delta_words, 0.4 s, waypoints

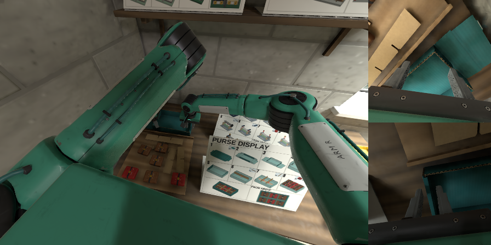R 36 596 488, 3 99 12, -97 0 23, 26. L -184 584 521, 7 100 6, -39 -3 92, 75. Base. Head 17 49. Camera 1528, 0 75 66, 100 0 0

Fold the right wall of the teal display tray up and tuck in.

R right 2 down 6 near 4 tipaway 0 L left 4 up 2 away 8 tipnear 2 ccw 16 tipright 3 B500500500 E501500
